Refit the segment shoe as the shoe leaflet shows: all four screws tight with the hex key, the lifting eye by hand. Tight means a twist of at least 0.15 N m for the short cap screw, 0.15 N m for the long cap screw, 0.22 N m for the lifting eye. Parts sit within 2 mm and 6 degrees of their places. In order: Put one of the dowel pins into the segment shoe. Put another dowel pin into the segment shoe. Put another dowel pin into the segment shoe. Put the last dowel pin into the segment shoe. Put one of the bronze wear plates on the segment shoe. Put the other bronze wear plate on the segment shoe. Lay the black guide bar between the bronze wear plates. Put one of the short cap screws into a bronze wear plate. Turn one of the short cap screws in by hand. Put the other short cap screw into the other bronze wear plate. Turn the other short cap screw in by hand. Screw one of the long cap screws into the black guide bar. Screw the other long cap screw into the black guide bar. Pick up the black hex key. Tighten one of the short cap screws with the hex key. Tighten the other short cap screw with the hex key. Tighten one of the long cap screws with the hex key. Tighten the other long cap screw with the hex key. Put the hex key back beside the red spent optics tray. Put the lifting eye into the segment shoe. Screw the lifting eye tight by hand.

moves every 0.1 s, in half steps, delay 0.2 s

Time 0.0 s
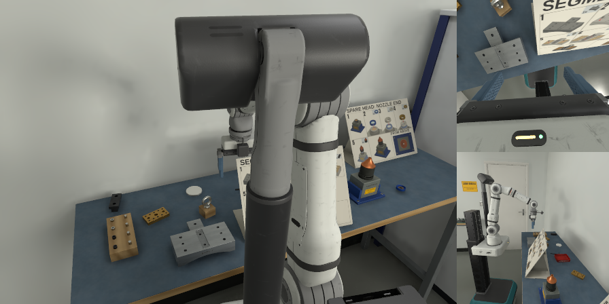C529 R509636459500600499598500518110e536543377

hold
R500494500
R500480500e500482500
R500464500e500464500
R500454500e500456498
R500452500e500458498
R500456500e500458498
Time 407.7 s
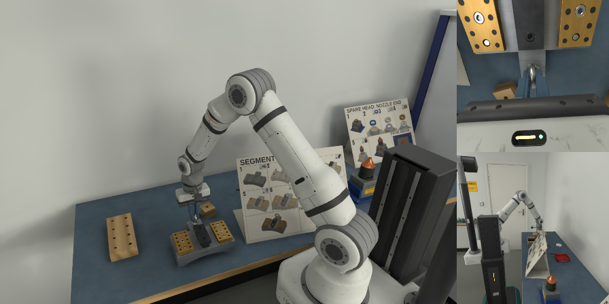C529 R469689467500600500405500469010e512557427

R500502502498606500500
R500502502498606500500
R500502502498606500500
R500502502498606502500
R500502502498606502500
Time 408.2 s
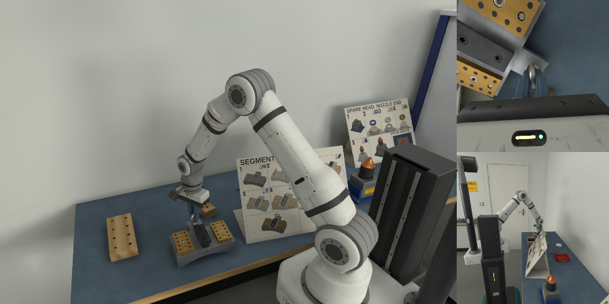C529 R469689467501600500421500562010e512557427

R500502502498606502500
R500502502500606502500
R500502502500606502500
R500502502498606502500
R500500502498606502500
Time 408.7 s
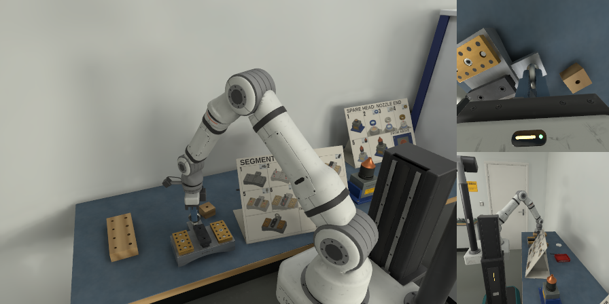C529 R469689466500600500507500600010e512557427

R500500502500606500500
R500500502500606500500
R500500502500606502500
R500500502500604502500
R500500502498604502500
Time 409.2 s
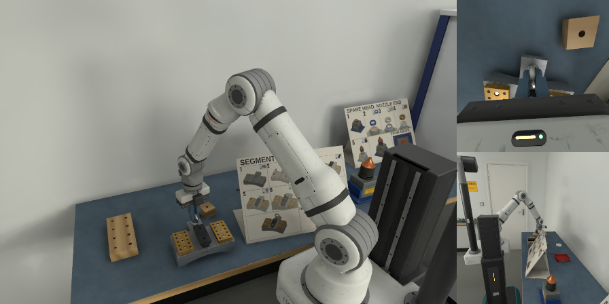C529 R469689466500600499587500549010e512557428

R500500502498606502500
R500500502500606500500
R500500502500604500500
R500500502498604500500
R500500502498604500500
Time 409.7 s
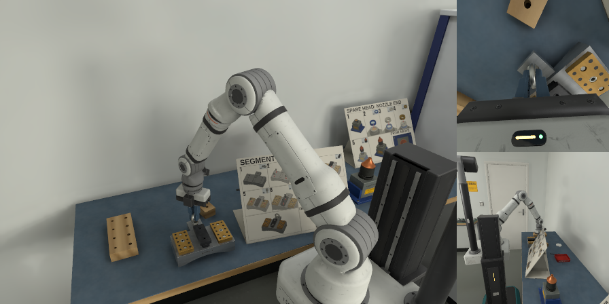C529 R469689467499600500589501455010e512557427

R500500502500604502500
R500500502500604502500
R500500502500606502500
R500500502500606502500
R500500502500598502500
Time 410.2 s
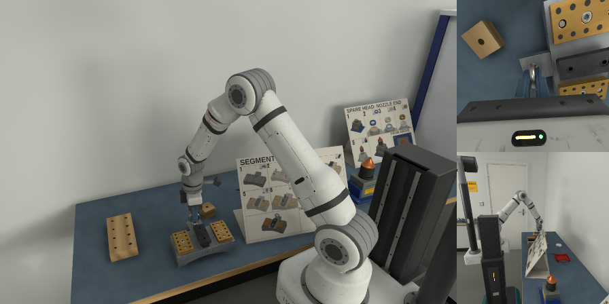C529 R469689467500600500513500401010e512557427

R500500502500560502500
R500500502500522502500
hold
hold
R500500502500500500521
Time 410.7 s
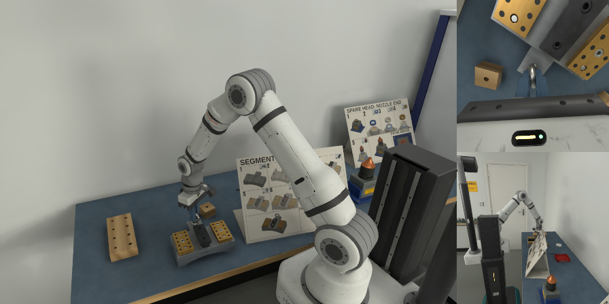C529 R469689467500600500449500414010e512557427

hold
hold
hold
hold
hold
hold
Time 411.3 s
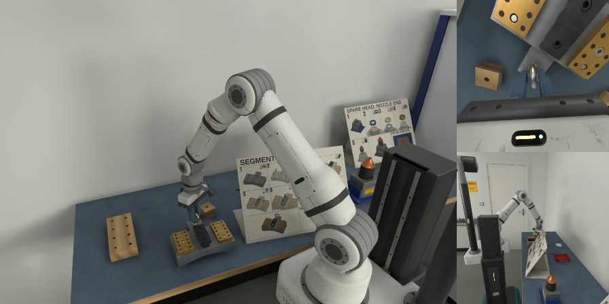C529 R469689467500600500448500414024e512557427

hold
R500498500500492500525
R500498500500456500500
R500500500500418500500
R500500500500400500500
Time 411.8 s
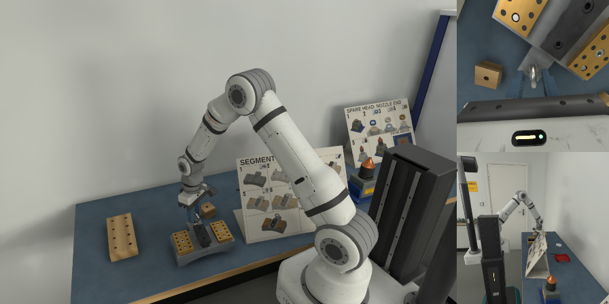C529 R469689467500600500450500413031e512557427

R500500500500396500500
R500500500500396500500
R500500500502396500500
R500500500502396500500
R500500498500396500500
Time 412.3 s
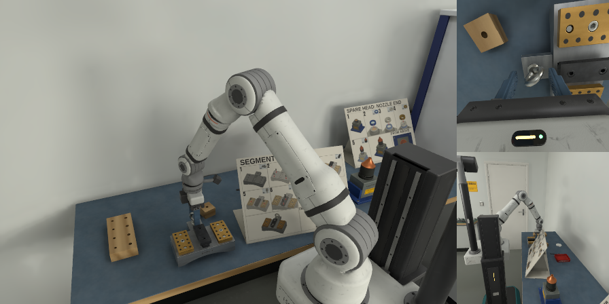C529 R469689467499600500544500410056e512557428

R500500500500396500500
R500500500500396500500
R500498500500396500500
R500498500502396500500
R500500500502396500500
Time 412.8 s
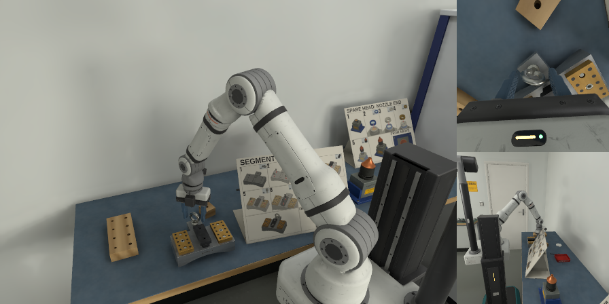C529 R469689467499600499599501487056e512557428

R500500498500396498500
R500500500500396498500
R500500500502396500500
R502500500502396500500
R500500500500396500500
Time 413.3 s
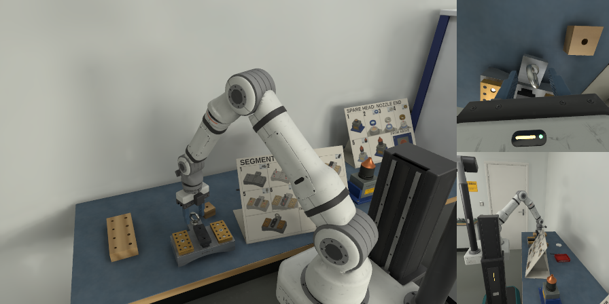C529 R469689467500600499573501568056e512557428

R500500500500396500500
R500500500500396500500
R500500500502396500500
R500500500502396500500
R500500500502396498500
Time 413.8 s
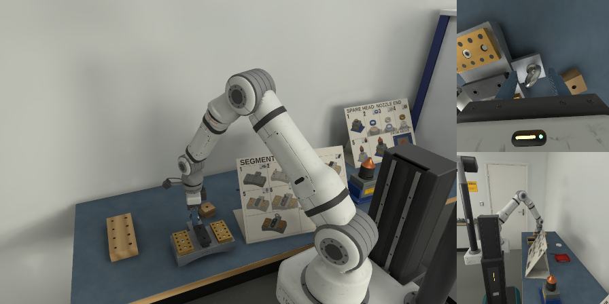C529 R469689467500600499475501597056e512557428

R500498500500396500500
R500500500500396500500
R502500500502396500500
R500500500502396500500
R500498500500396500487
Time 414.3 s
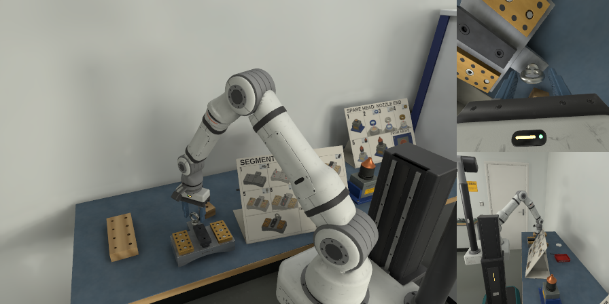C529 R469689467500600500406500533056e512557428

R500500500500396500500
R500500500500404500500
R500500500500440500500
hold
hold
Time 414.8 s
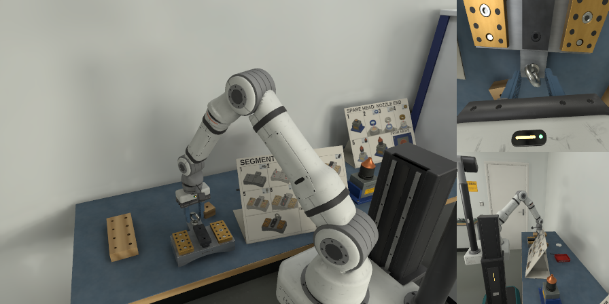C529 R469689467500600500416500445043e512557427

R500500500500500500500
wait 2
R500498500500500500460
R500498500500500500460
R500498500502500500460
R500500500500500500463
R500500500500500500500
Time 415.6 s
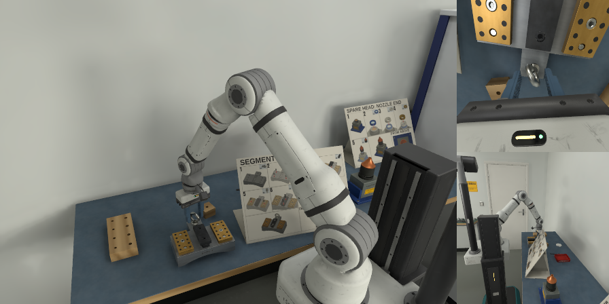C529 R469689467500600500419500442037e512557427

hold
hold
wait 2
R502502502
R502502502500524500500
R502502502500564500500
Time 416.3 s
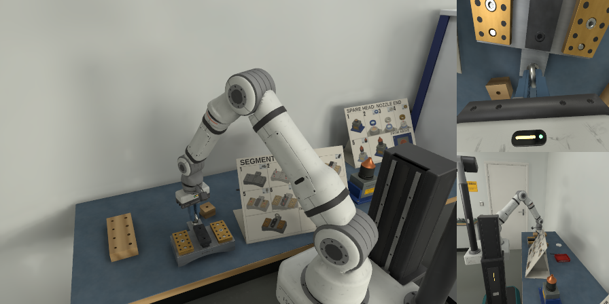C529 R469689467500600500418500442010e512557427

R502502502500594500500
R502502500500604500500
R502502500500606500500
R500502500500606500500
R500502500500604502500
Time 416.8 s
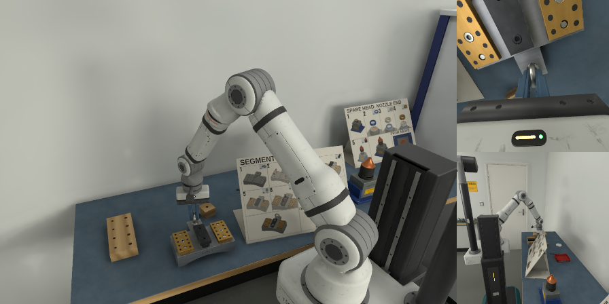C529 R469689467500600500400500499009e512557427

R500502500500604502500
R500502500498604500500
R500502502498604502500
R500502502500606502500
R500502502500606502500
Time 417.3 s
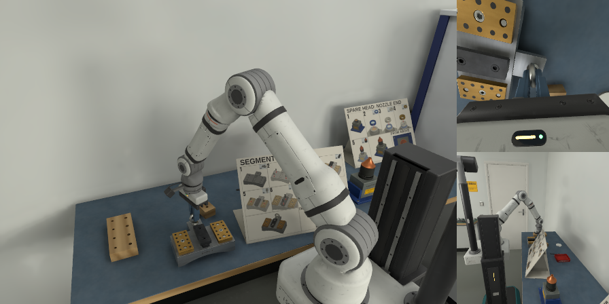C529 R469689467501600500443500582009e512557427

R498502502498604502500
R498502502498604502500
R498502502500604502500
R500502502500604502500
R500502504500606502500
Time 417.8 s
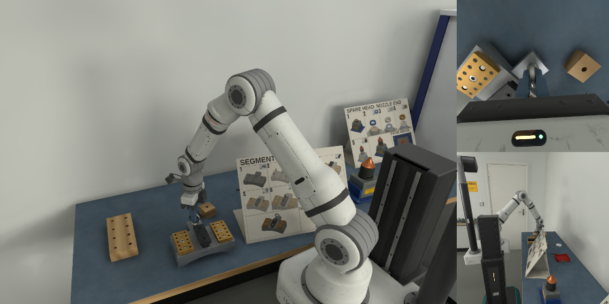C529 R469689466501600499527500596009e512558428

R500500504500606502500
R500500504500604502500
R500500504500604502500
R500500504500604500500
R500500504500604500500
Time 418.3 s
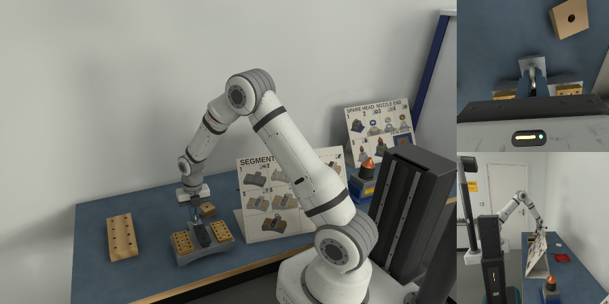C529 R469689466500600499595500532009e512557428

R500500504500606502500
R500500504500606502500
R502500504500604502500
R502500504500604502500
R502500504500604502500
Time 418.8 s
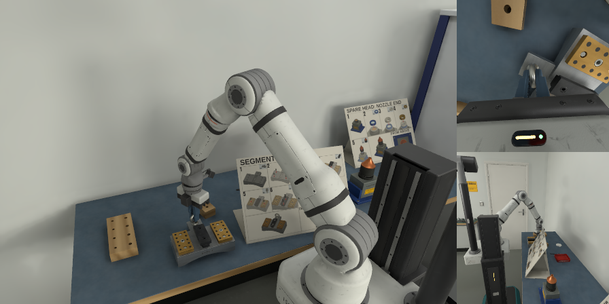C529 R469689466500600500573500432009e512557427

R502500504500604502500
R502500502500606502500
R502500502500606502500
R502500502500580502500
R502500502500540502500
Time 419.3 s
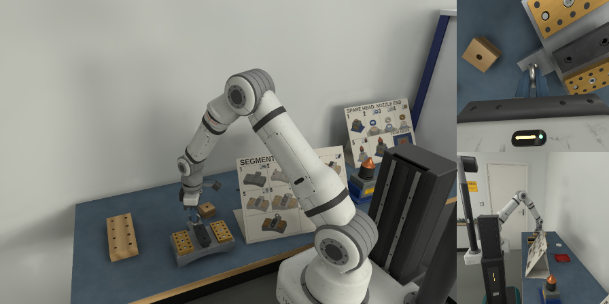C529 R469689467500600500484500401009e512557427

hold
hold
R500500500500500500500
hold
hold
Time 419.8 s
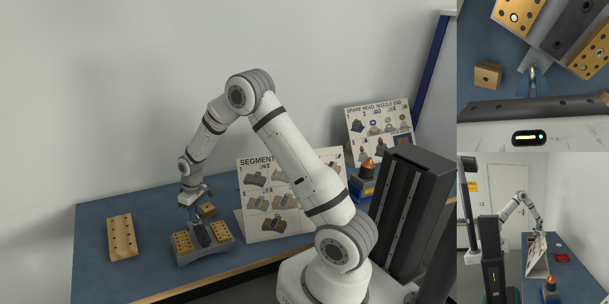C529 R469689467500600500449500414009e512558427

hold
R500500500500500500521
hold
R502500502
hold
hold
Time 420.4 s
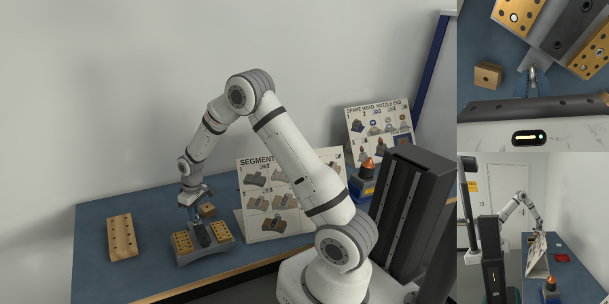C529 R469689467500600500449500414019e512558427

hold
R500500500500498502525
R500498500500480502500
R500498500500454500500
R500500500500426498500
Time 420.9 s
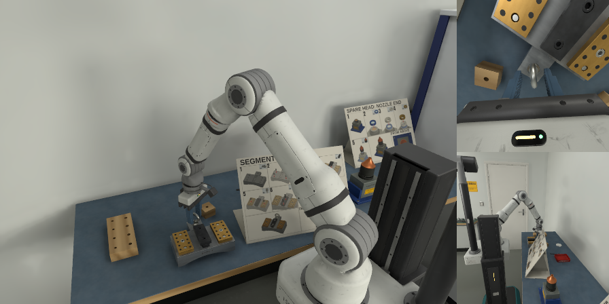C529 R469689467499600500451500413044e512557428

R500500500500404500500
R500500500500392500500
R500500500502390500500
R498500498502388500500
R500500498500388500500
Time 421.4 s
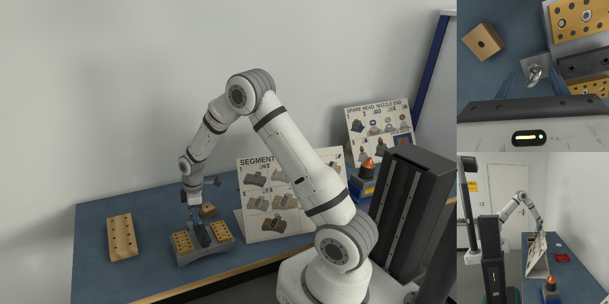C529 R469689467500600500530500405055e512557428

R500498500500390500500
R500500502500390500500
R500500500500388498500
R502500500500388498500
R500500500500390500500
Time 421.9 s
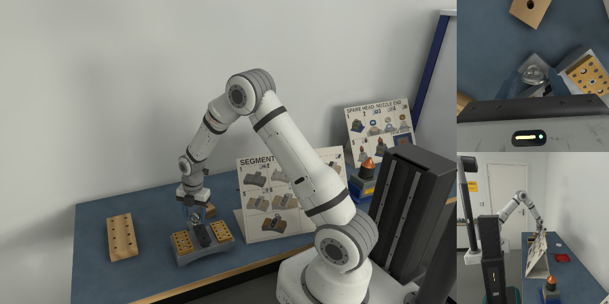C529 R469689467499600499597500477055e512557428

R500500500500390500477
R500500500502388500500
R500500500502392500500
R500500500500426500500
hold
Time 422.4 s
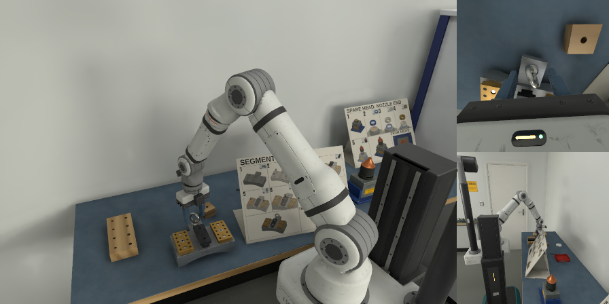C529 R469689467500600500568500573051e512558428

hold
R500498498500500500500
hold
R500500500
hold
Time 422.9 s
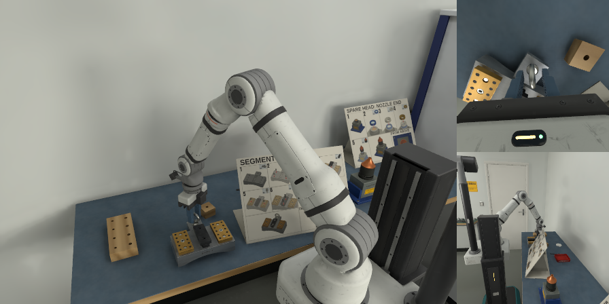C529 R469689467500600499550501586032e512558428

hold
hold
hold
R502500498500500500468
hold
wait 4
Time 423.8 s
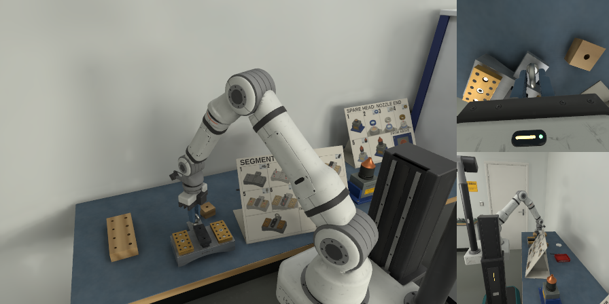C529 R469689467500600499550501586016e512558428

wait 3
R500500502
R500502502500506500500
R500502502500538500500
R500502502500576500500
R500502502500598500500
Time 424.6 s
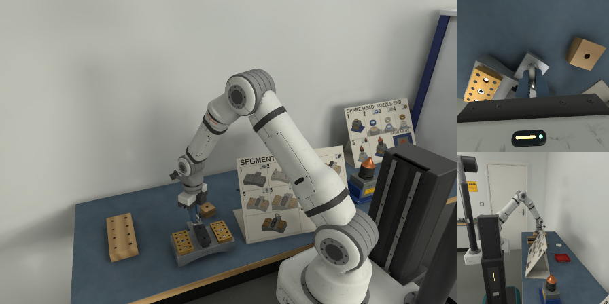C529 R469689466500600499555501584010e512558428

R500502502500608500500
R500502502498612500500
R500502502498614500500
R500502502498614500500
R500502502498606500500
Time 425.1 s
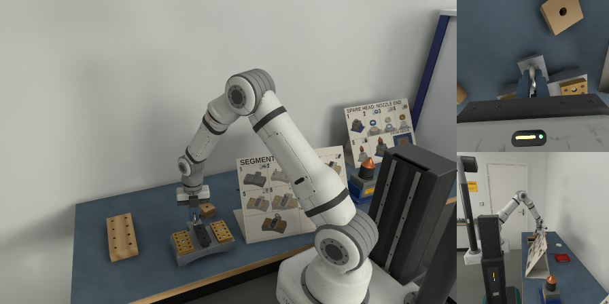C529 R469689466500600500600500505010e512558428

R502502502498578500500
R502502502498548500500
R502502502498532500500
R502502502498528500500
R502502502498528500500
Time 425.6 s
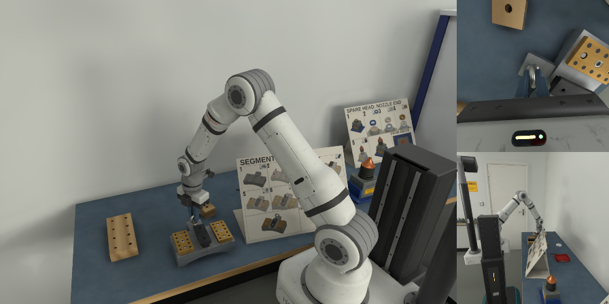C529 R469689466500600500580500440010e512558428

R502502502500530500500
R502502502500528500500
R502502502500528500500
R502502502500530500500
R502502502500530500500
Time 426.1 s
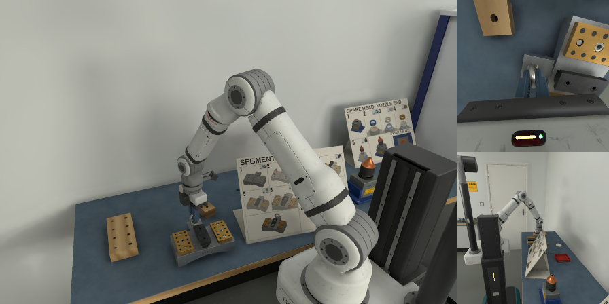C529 R469689466500600499561499421010e512558428

R502502502500528500500
R502502500500528500500
R502502500500520500500
hold
hold
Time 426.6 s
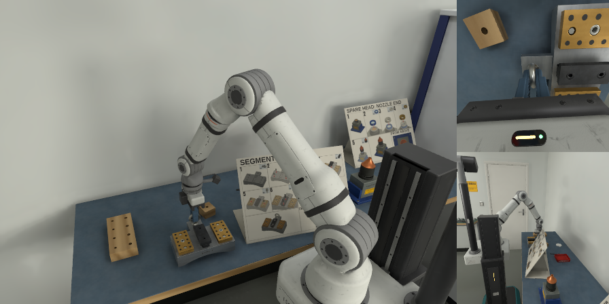C529 R469689466500600499540499408010e512558428

R502502500500502500525
hold
hold
hold
hold
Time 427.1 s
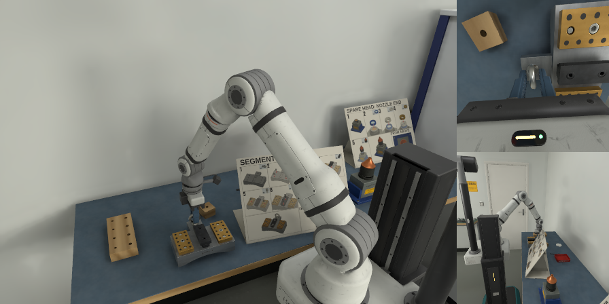C529 R469690466500600499539499408022e512558428

hold
R500496500
R500482500
R500466500
R500446500
R500430500
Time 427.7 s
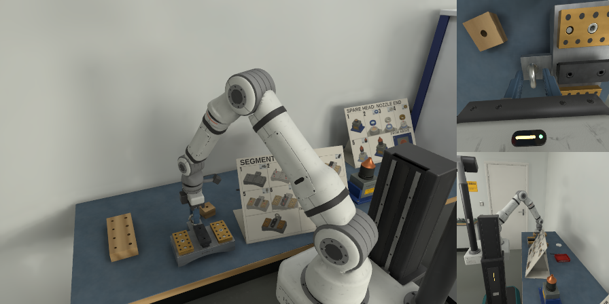C529 R469688466500600499538499408035e512557427

R500416500
R502412500
R500418500
R500432500
R500452500
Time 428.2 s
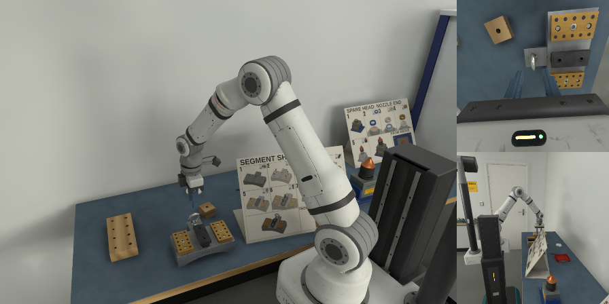C529 R469669466500600500538500408035e520548420

R500468500
R500484500
hold
hold
hold
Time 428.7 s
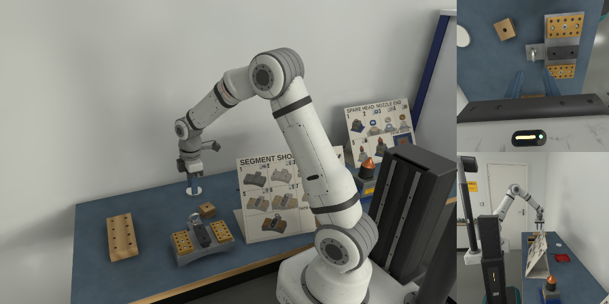C529 R469657467500600500538500408035e525543416

hold
hold
hold
hold
hold
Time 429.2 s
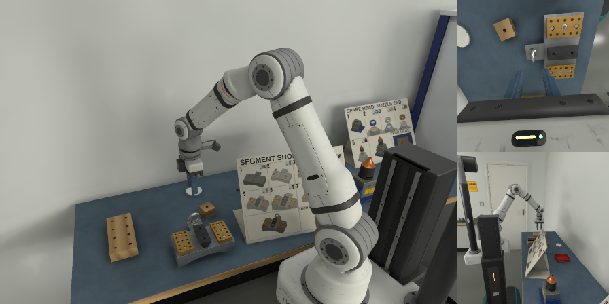C529 R469657466500600499538499408035e525544416

hold
hold
hold
hold
hold
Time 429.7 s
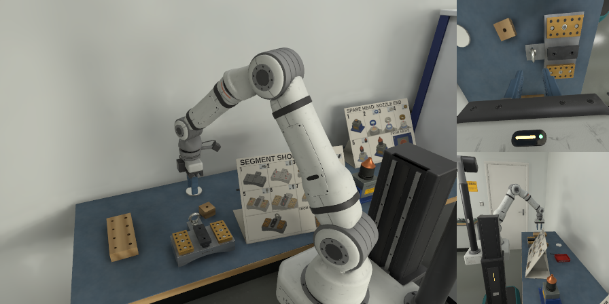C529 R469657466500600499538499408035e525544416

done
